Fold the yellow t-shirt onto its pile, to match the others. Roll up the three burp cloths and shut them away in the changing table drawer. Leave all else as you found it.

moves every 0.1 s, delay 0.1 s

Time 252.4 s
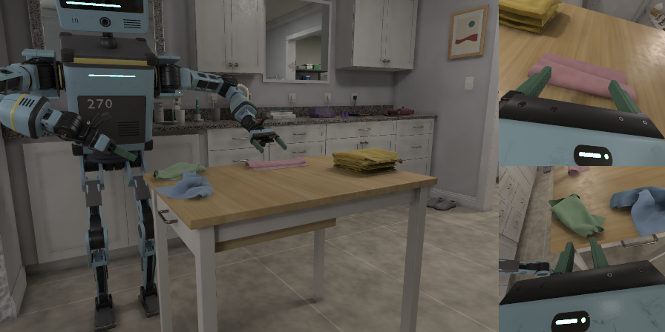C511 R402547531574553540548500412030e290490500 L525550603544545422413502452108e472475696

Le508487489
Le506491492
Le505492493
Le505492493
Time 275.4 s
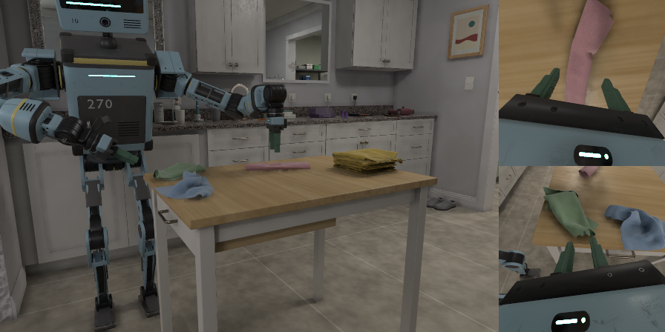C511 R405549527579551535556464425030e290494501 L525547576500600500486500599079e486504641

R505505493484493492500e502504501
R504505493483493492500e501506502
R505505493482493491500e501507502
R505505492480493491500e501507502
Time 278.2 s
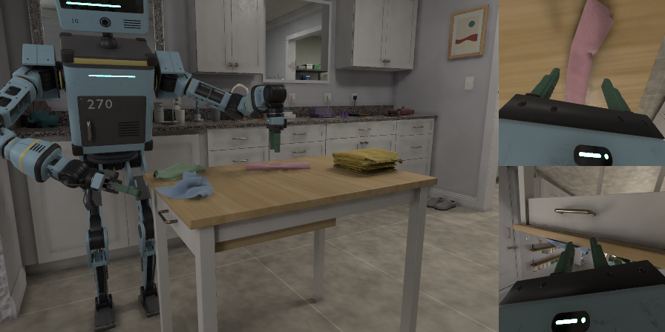C511 R414572505596529493493544589030e293519513 L525547576500600500486500599079e486504641

R498508496473496500500
R498508497474496501500
R498508497475497502500
R498507497476497502500
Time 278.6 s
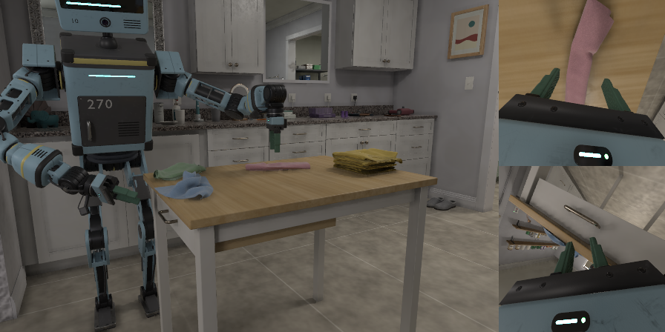C511 R413575503596526488488576564030e293523516 L525547576500600500486500599079e486504641

R497507497477497502500
R497506496478497502500
R497507498479497502500
R498506499481498502500e501504503
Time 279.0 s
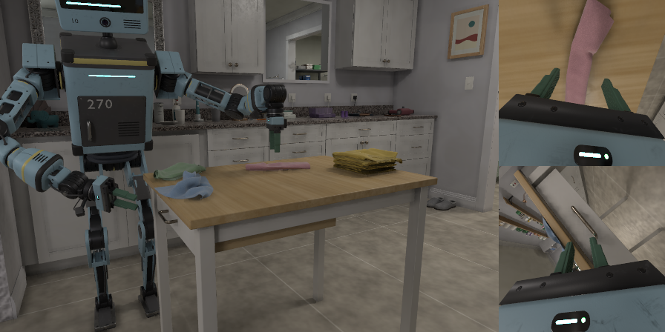C511 R412578502596523484483592535030e293526518 L525547576500600500486500599079e486504641

R497506499482498502500e501503503
R497505498483498502500e500504503
R498504499485498502500
R498504499487499502500
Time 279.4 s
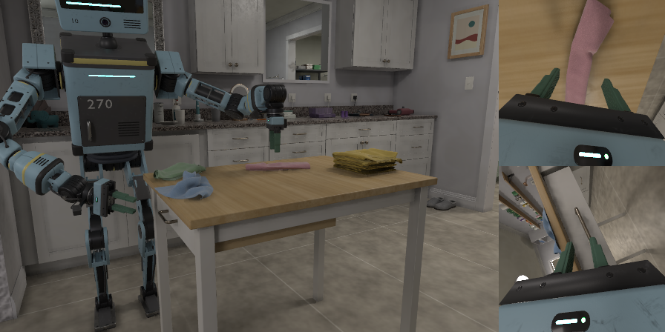C511 R411581502596522481480597510030e293528519 L525547576500600500486500599079e486505641

R498503499489499501500
R498504500490499501500
R499503500491499501500
R499502500493499501500
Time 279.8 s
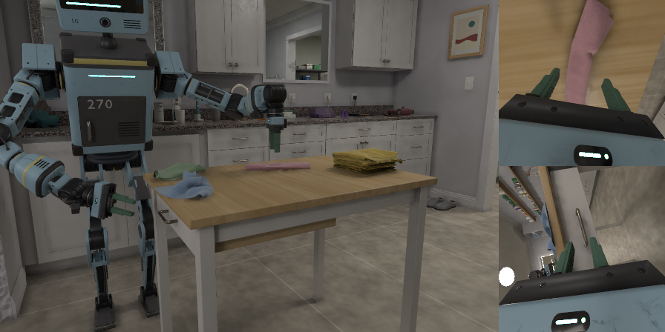C511 R410582501596520479478597494030e293529521 L525547576500600500486500599079e486504641

R500501499494500501500
R500501499496500501500
R499501500
hold
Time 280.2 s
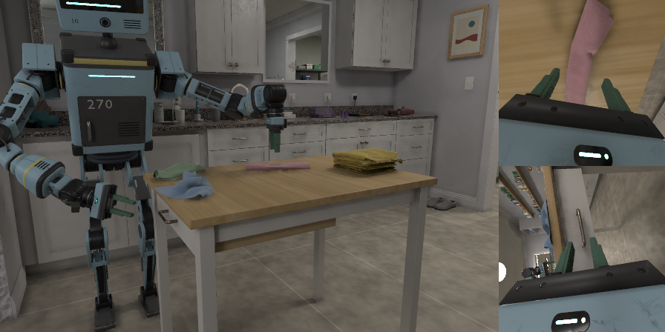C511 R410582501596520479477597488030e293530521 L525547576500600500486500599079e486504641

hold
hold
R510502499500500500504e512499498
R520503498499500500508
R528503497
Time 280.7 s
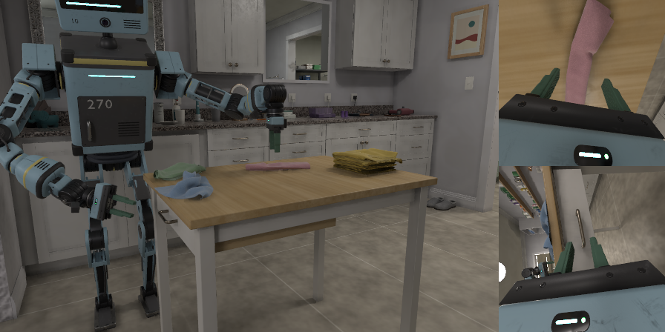C511 R414583501596520479477597487038e297530521 L525547576500600500486500599079e486504641

R530505497500500500504
R529505496
R526505496
R524505496
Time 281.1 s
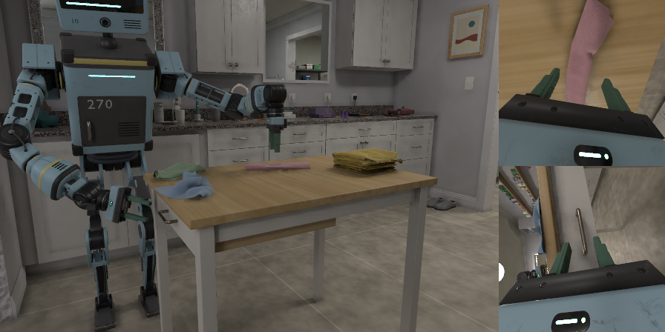C511 R425585500596519479478597487042e312530523 L525547576500600500486500599079e486504641

R522504496500500500495
R520504496
R517504496500500501494
R513503497
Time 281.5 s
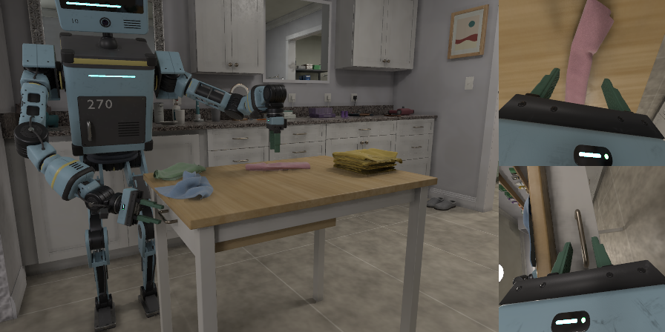C511 R434587498596519479478597487034e324528526 L525547576500600500486500599079e486504641

R509502498
hold
hold
R500500500
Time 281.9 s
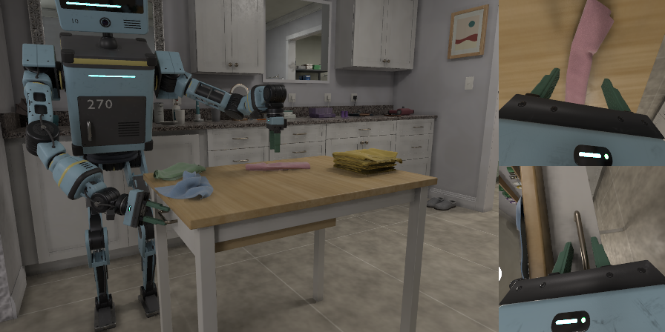C511 R438587497596520479477596487034e328528527 L525547576500600500486500599079e486504641

R500500500500500500466
hold
hold
hold
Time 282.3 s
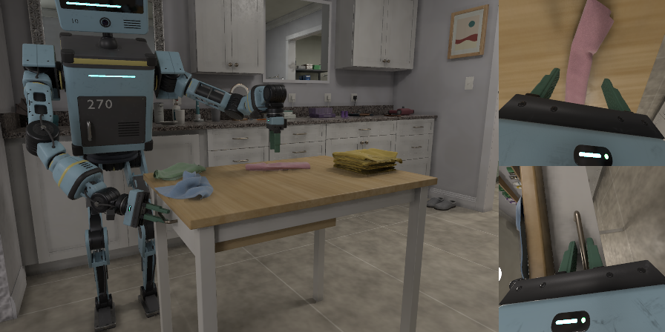C511 R437588497596520479477596487010e328528527 L525547576500600500486500599079e486505641

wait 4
R498498499
R495498497
R491498495
R487498493
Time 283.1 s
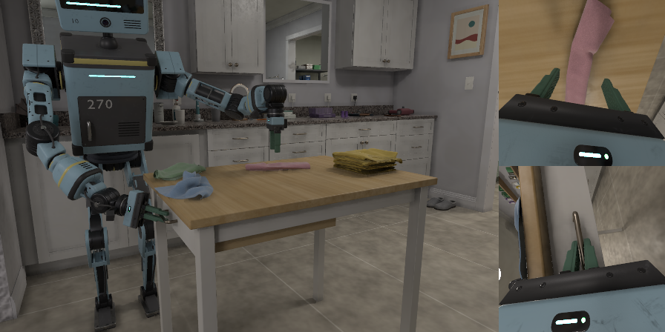C511 R437588497596520479477596487010e327528526 L526547576500600500486500599079e486504641

R485498491
R484498491e487496491
R483498491e487495490
R481498490
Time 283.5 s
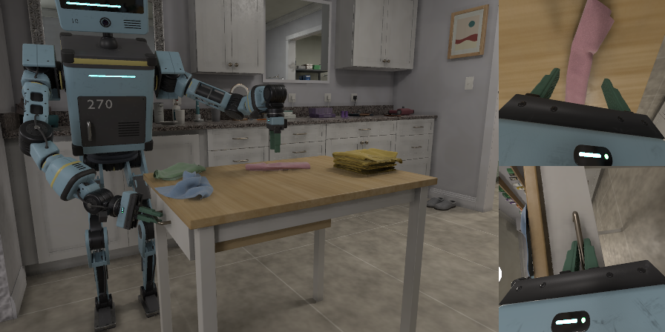C511 R431588494596520479477596487010e322527523 L526547575500600500486500599079e486504641

R479498488
R477498487
R474498485
R472498484
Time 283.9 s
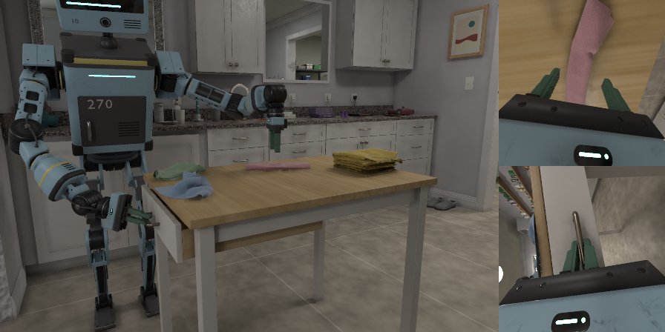C511 R423588490596520479477596487010e315525520 L526547575500600500486500599079e486504641

R470498483
R469498482
R469498481e482491490
R468498480e483490490
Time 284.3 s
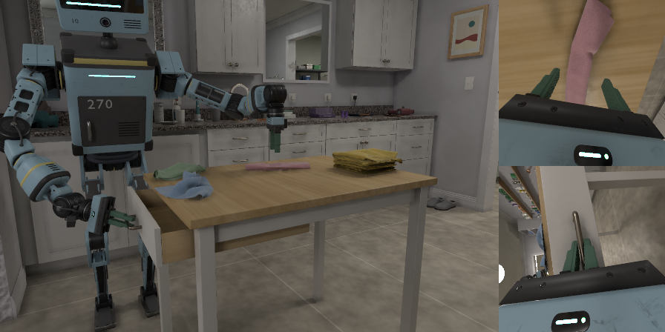C511 R412588484596520480477596487010e307523516 L525547575500600500486500599079e486504641

R467498480e482491492
R467498480e482492494
R469498481e484493494
R469498481e485493495
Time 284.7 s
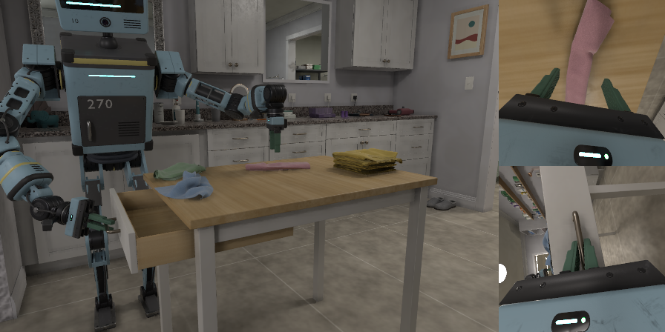C511 R399588477596520480477597487010e300519513 L525547575500600500486500599079e486504641

R470498481e486494496
R471498482e487495497
R473498482e488495497
R475498483e489496497
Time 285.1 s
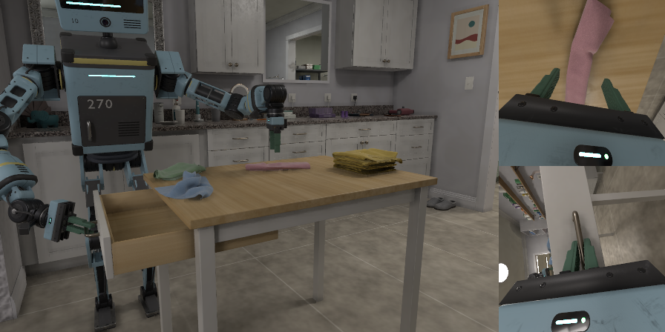C511 R388588471596520480477597487010e295517511 L525547576500600500486500599079e486504641

R476498484e490496498
R478498485e492497499
R482498487e494497499
R485498489
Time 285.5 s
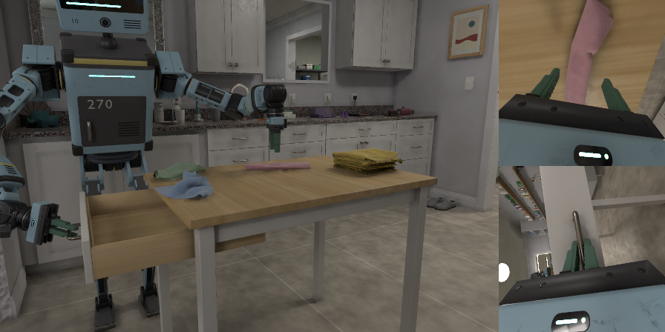C511 R379588466596520480477597487010e292516511 L525547575500600500486500599079e486504641

R491498492
hold
R497498495
hold
R497498495499502500514 L500500500500500500504
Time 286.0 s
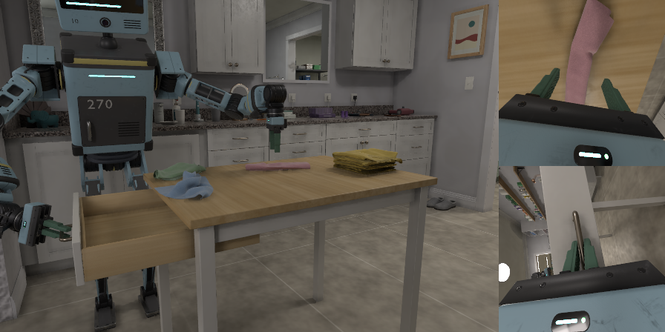C511 R377588465596520480477597487010e292516511 L525547576500600500486500599079e486505641

R498498496499502500508 L501502500500499500500
R500499498500501500524 L503504500
R502503503 L504505500500499500500
R501502502500500500516 L505505500500498500500
